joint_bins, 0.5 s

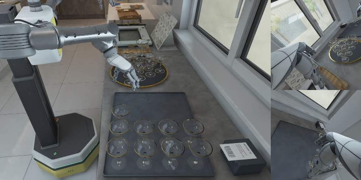R joints 98 118 -100 127 -113 73 -99, 420 -515 213, 0 1 -100, 66 -75 0, 104, tips 9 -10 133, 25 112 135, 6 113 135, -11 113 131. L joints 11 95 19 127 110 -54 3, 516 347 385, 23 -21 -95, -71 63 -31, 104, tips 9 10 133, 25 -112 135, 6 -113 135, -11 -113 131. Torso joints 682. Base. Camera 227 -1237 704, 26 77 -58, 95 -32 0

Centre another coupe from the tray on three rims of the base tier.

110 148 110 118 113 91 113 255 128 128 128 128 128 128 128 128 128 128 128 128 128 128 127 128 128 128 128 255 128 128 128 128 128 128 128 128 128 128 128 128 128 128 128 128
